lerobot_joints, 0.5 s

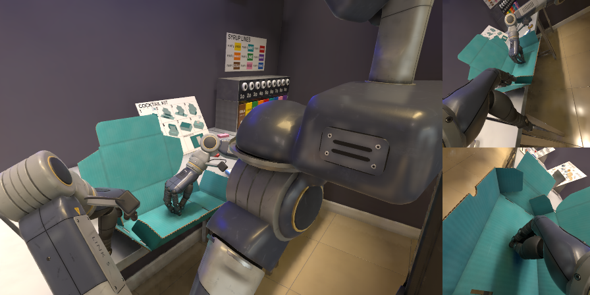R joints 13 58 -60 63 81 -70 -52, 533 49 896, 1 10 -99, 5 99 10, 0, tips 13 50 121, 21 46 124, 4 49 124, -13 51 122, -28 53 109. L joints 88 45 -44 113 -87 106 141, 348 317 1031, 13 -17 -98, -61 76 -21, 96, tips 16 11 123, 21 -103 125, 4 -104 125, -13 -104 122, -28 -104 102. Torso joints 580. Base. Camera -110 499 1368, 68 -66 -31, -69 -72 4
{"right_j1.pos": 12.9, "right_j2.pos": 58.2, "right_j3.pos": -60.2, "right_j4.pos": 63.4, "right_j5.pos": 81.2, "right_j6.pos": -69.8, "right_j7.pos": -52.4, "right_grip.pos": 0, "right_thumb_x.pos": 13.2, "right_thumb_y.pos": 50.1, "right_thumb_z.pos": 121.2, "right_index_x.pos": 21.5, "right_index_y.pos": 46.5, "right_index_z.pos": 123.8, "right_middle_x.pos": 3.8, "right_middle_y.pos": 49.3, "right_middle_z.pos": 123.8, "right_ring_x.pos": -12.6, "right_ring_y.pos": 50.8, "right_ring_z.pos": 122.0, "right_little_x.pos": -27.6, "right_little_y.pos": 52.8, "right_little_z.pos": 109.4, "left_j1.pos": 87.5, "left_j2.pos": 45.1, "left_j3.pos": -44.0, "left_j4.pos": 112.6, "left_j5.pos": -86.8, "left_j6.pos": 106.2, "left_j7.pos": 140.5, "left_grip.pos": 100, "left_thumb_x.pos": 15.9, "left_thumb_y.pos": 11.2, "left_thumb_z.pos": 123.4, "left_index_x.pos": 21.2, "left_index_y.pos": -102.9, "left_index_z.pos": 125.2, "left_middle_x.pos": 4.2, "left_middle_y.pos": -104.2, "left_middle_z.pos": 125.4, "left_ring_x.pos": -12.7, "left_ring_y.pos": -104.3, "left_ring_z.pos": 121.6, "left_little_x.pos": -28.4, "left_little_y.pos": -104.0, "left_little_z.pos": 102.4, "t1.pos": 580.1, "forward.pos": 0.0, "left.pos": 0.0, "turn_left.pos": 0.0}

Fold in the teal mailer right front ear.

{"right_j1.pos": 15.0, "right_j2.pos": 59.9, "right_j3.pos": -59.4, "right_j4.pos": 68.6, "right_j5.pos": 80.1, "right_j6.pos": -72.9, "right_j7.pos": -46.8, "right_grip.pos": 0, "right_thumb_x.pos": 17.1, "right_thumb_y.pos": 59.3, "right_thumb_z.pos": 116.1, "right_index_x.pos": 20.0, "right_index_y.pos": 41.7, "right_index_z.pos": 120.9, "right_middle_x.pos": 4.2, "right_middle_y.pos": 47.5, "right_middle_z.pos": 122.6, "right_ring_x.pos": -12.6, "right_ring_y.pos": 52.8, "right_ring_z.pos": 122.0, "right_little_x.pos": -27.6, "right_little_y.pos": 54.8, "right_little_z.pos": 109.4, "left_j1.pos": 77.8, "left_j2.pos": 51.4, "left_j3.pos": -48.3, "left_j4.pos": 111.3, "left_j5.pos": -89.0, "left_j6.pos": 98.8, "left_j7.pos": 146.4, "left_grip.pos": 75, "left_thumb_x.pos": 15.2, "left_thumb_y.pos": -4.4, "left_thumb_z.pos": 124.5, "left_index_x.pos": 21.0, "left_index_y.pos": -92.2, "left_index_z.pos": 125.8, "left_middle_x.pos": 4.2, "left_middle_y.pos": -87.5, "left_middle_z.pos": 125.4, "left_ring_x.pos": -12.6, "left_ring_y.pos": -88.0, "left_ring_z.pos": 121.6, "left_little_x.pos": -27.6, "left_little_y.pos": -93.5, "left_little_z.pos": 107.4, "t1.pos": 579.6, "forward.pos": 0.1, "left.pos": 0.0, "turn_left.pos": 0.0}
